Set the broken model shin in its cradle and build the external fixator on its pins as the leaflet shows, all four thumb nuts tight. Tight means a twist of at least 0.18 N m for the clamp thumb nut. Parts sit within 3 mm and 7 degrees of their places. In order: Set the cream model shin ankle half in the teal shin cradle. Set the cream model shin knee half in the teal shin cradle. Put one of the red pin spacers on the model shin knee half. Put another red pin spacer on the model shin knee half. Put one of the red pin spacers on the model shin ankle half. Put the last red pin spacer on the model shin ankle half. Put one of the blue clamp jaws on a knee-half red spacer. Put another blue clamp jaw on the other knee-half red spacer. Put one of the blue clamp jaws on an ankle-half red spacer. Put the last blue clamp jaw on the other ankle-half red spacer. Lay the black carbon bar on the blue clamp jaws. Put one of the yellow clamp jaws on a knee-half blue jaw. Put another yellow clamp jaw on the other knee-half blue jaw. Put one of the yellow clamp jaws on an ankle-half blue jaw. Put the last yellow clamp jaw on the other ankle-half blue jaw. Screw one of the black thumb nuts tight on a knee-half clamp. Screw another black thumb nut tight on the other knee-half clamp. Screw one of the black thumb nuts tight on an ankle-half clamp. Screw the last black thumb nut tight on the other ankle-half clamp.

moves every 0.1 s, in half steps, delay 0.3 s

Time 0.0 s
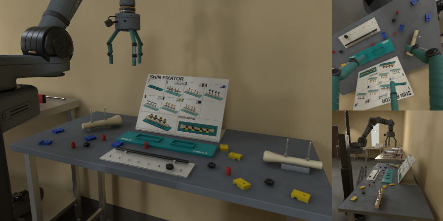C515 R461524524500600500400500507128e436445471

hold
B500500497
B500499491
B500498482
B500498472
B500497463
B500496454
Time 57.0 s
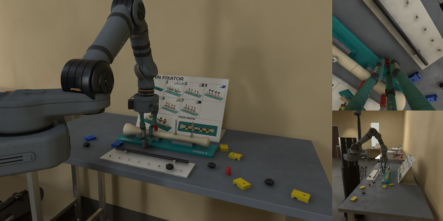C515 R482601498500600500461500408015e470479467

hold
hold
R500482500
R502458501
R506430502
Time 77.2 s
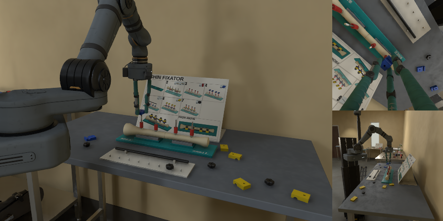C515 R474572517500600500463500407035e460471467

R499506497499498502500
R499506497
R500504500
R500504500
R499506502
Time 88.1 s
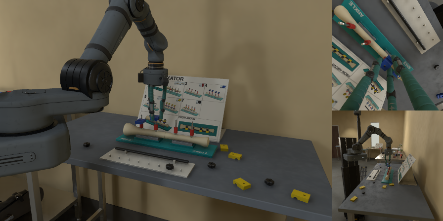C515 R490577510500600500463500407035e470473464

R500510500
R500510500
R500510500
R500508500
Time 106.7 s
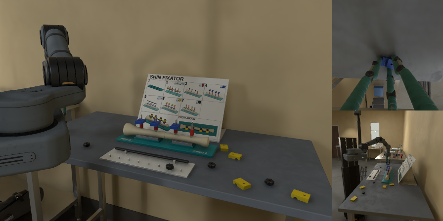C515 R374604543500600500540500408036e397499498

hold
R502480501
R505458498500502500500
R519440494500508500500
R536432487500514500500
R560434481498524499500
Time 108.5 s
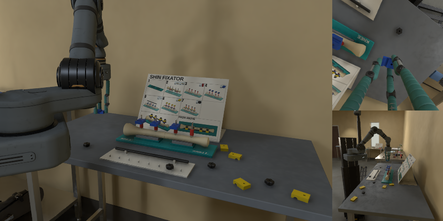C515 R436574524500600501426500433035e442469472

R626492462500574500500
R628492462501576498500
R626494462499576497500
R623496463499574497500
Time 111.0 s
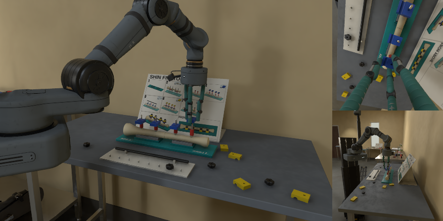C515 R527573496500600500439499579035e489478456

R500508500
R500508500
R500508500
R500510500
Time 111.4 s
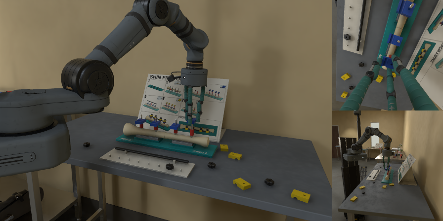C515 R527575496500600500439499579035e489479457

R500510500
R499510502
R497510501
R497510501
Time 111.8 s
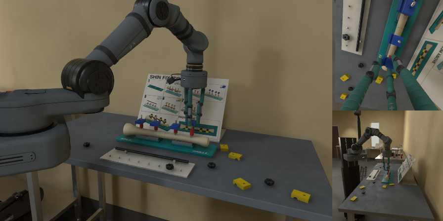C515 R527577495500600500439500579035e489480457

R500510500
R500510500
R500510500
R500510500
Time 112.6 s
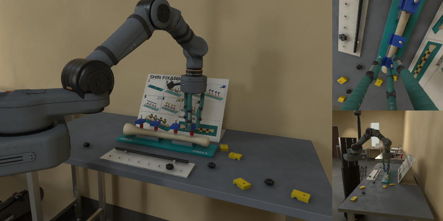C515 R527581496500600500439500579035e490481458

hold
R500502500500500500517
hold
hold
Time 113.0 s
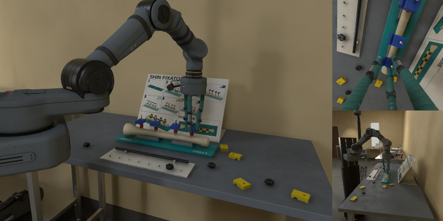C515 R527582496500600500439500579035e490482458

hold
hold
hold
R500490500
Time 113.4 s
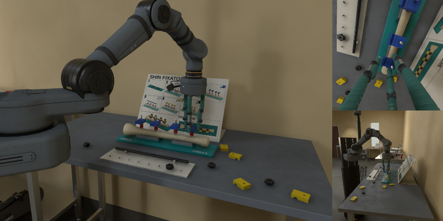C515 R527583496500600500439500579051e490482458

R498470499
R495456496500498500500
R486452491500496500500
R465458479500482500500
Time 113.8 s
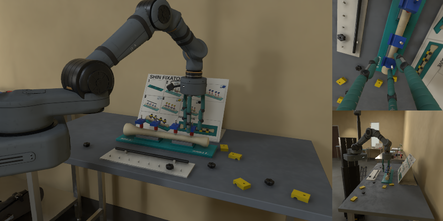C515 R527581496500600500439499579052e490480457

R437468463498462499500e461452454
R412482448498444499484e450448444
R397498438499434502500
R393516437499428504500
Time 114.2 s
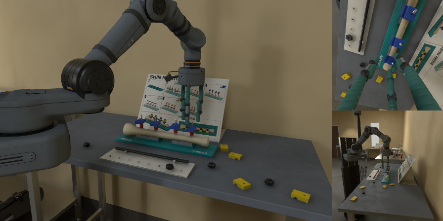C515 R522572492500600501431500572052e483472451

R398534441497428501500
R414554448497434501500
R435570462497440503500
R458572475499454504500
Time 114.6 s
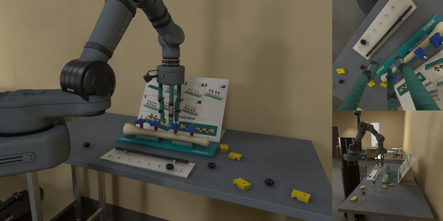C515 R500573480501600501405501530038e471462440

R479560488499472502500
R491542495499486502500
R497526497
R500512500
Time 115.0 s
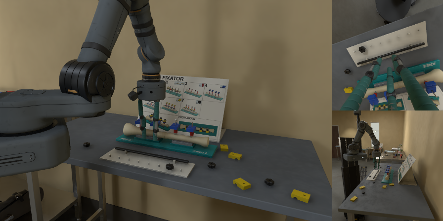C515 R487587472501600500400501490036e471465443

R500504500
hold
R500500500
hold
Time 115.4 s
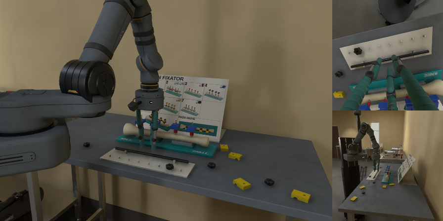C515 R487592472500600500401500486036e473467446

R502510501
R502526501
R501536503
R499540502
R500534500
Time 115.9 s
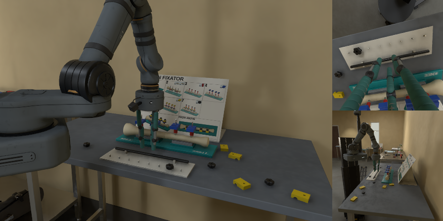C515 R487594472500600500401500486036e474469448

R500522500
R500510500
hold
hold
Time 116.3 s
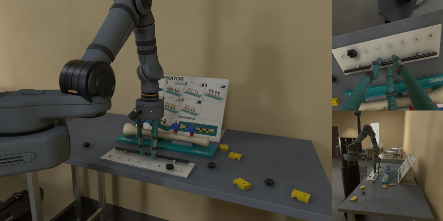C515 R487601472500600500401500486036e476474452

R500500500500500500473
hold
hold
hold
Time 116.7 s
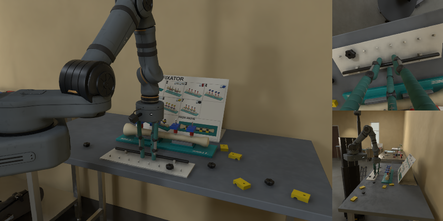C515 R487602472500600500401500486036e477474452

hold
hold
hold
hold
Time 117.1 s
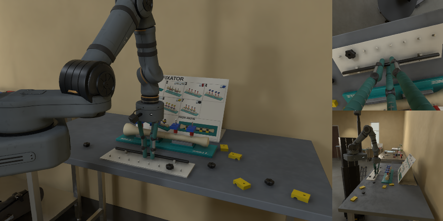C515 R487602472500600500401500486018e477474452

hold
hold
R500482500
R500460500
R501436504
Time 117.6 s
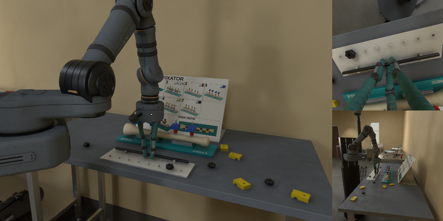C515 R487602472500600500401500486017e477474453

R504418512
R512414532
R521420550
R528438569
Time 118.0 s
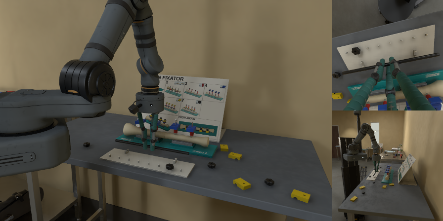C515 R487589473500600500401500486017e472466445

R534454584
R536472589
R535484587
R530494570
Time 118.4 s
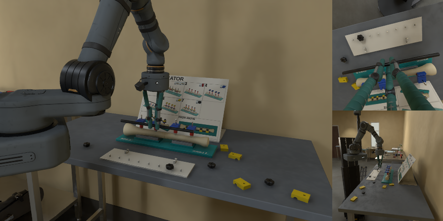C515 R493575487499600500401499486017e471465447

R522502550
R512516527
R503528510
R500526500
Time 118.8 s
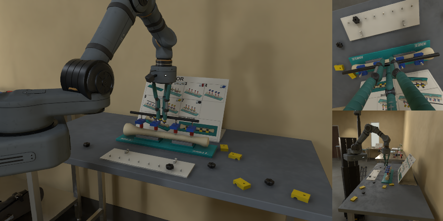C515 R499573502499600499401499486017e474471458

R500516500
R500506500
R500502500
hold
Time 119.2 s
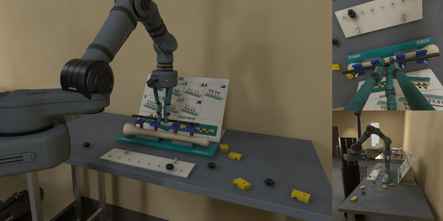C515 R500578503500600500401500486017e475473460

hold
R500504500500498500500
R499508502
R499510502
R500510500
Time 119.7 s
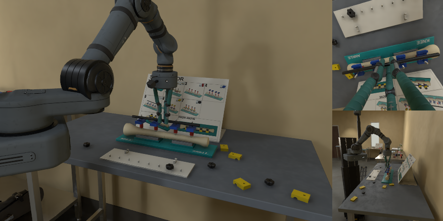C515 R500579503500600500401500486017e475474460

R498510499
R500510500
R500510500
R500508500
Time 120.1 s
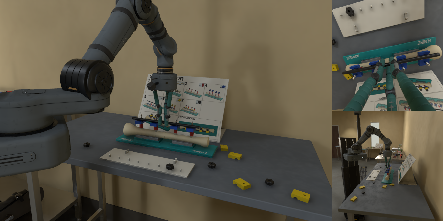C515 R500581504500600500401500485017e475474461

R500504500
hold
hold
R500500500500500500515
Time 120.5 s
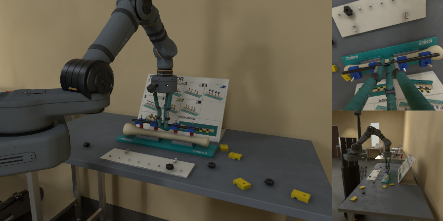C515 R500582504500600500401500486017e476475461

R500500500500500500511
hold
hold
R500490500
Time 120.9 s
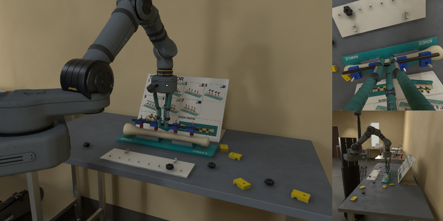C515 R500582504500600500401500486024e476475461

R500470500
R503456497
R510454489
R526466469500508500500
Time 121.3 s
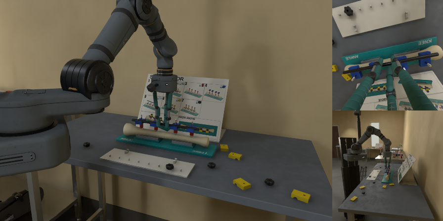C515 R500580504500600500401500486028e475474460

R548480443500518500500
R567492420500530500524
R578498405500542500500
R582502400500548500500
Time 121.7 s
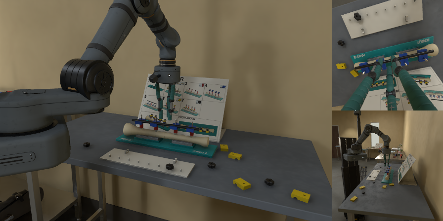C515 R505572497500600500400500492028e476470453

R584504400500550500500
R583508402498550499500
R583510404498550499500
R581514403500550500500
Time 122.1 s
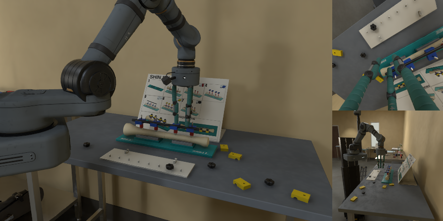C515 R523572475500600501404500526048e485469440

R581518402500552500500
R581526402498550499500
R581532403498550499500
R573542413501546498500
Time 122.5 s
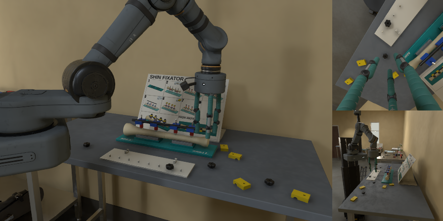C515 R541575454500600501421499561052e496472429

R563554425501538498500
R547556446499526497500
R528552470499514497500
R512540489499506497500
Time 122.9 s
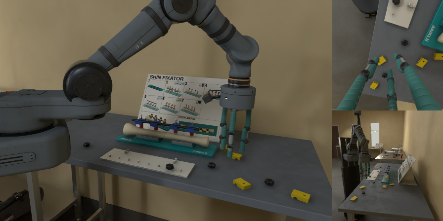C515 R556584434499600500446499584052e508481420

R505524498
R502512501
R500506500501500498500
R499502502
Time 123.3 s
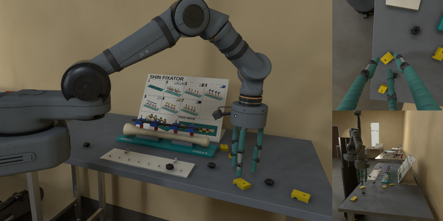C515 R560593430499600500452500588052e513487418

hold
hold
hold
R503516499
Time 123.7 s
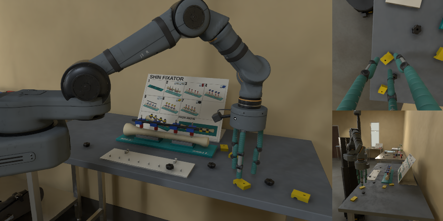C515 R560594430500600500453500588052e513487418

R503534499
R501542498
R500538500
R500528500
R500516500
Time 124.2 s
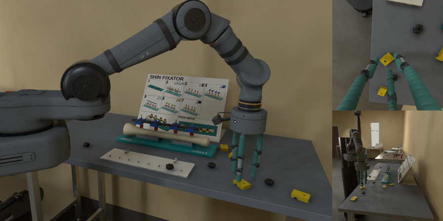C515 R561600430500600500453500588052e515491419

R501506498
hold
hold
R500500500500500500475
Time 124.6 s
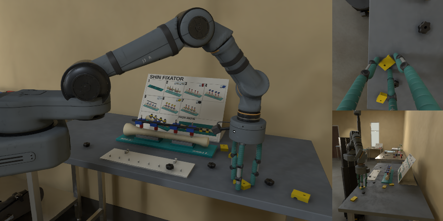C515 R561604430500600500452500588052e516493419

hold
hold
hold
hold
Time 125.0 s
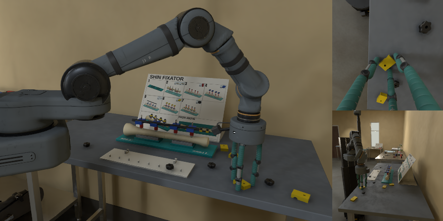C515 R561604430500600500452500588049e516493419

hold
hold
hold
hold
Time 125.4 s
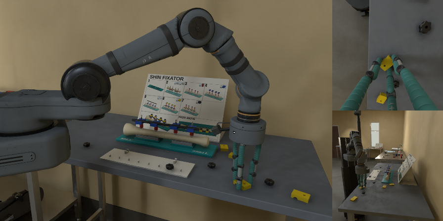C515 R561604430500600500452500588036e516493419

hold
R499480502
R497458503500498500500
R488440511500492500500
R478430520499484502500
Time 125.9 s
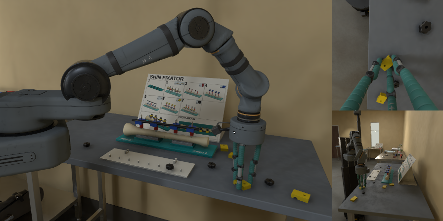C515 R561603430500600500453500588035e516492419

R461430537499472502500
R446436555499458502500
R431446569499444502500
R420454578499432502500
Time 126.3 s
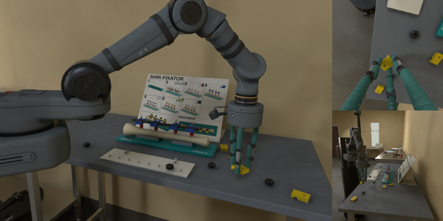C515 R555587436501600500439500579035e509482420

R415462584499428502500
R412468588499428502500
R411476589499428502500
R411482589499428502500
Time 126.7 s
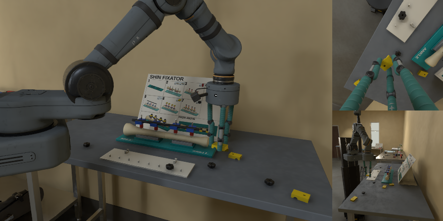C515 R538577453501600500408501539035e496472428

R412486588499428502500
R410486587499428502500
R410488587499428502500
R410492587499428502500
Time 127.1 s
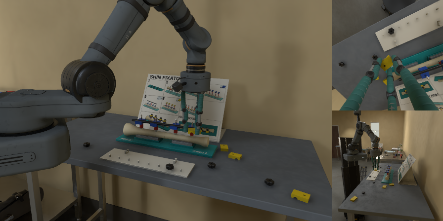C515 R521573470501600500400501492035e484467437

R410494587502428501500
R412496588502430501500
R411496589501432503500
R413496590499438502500
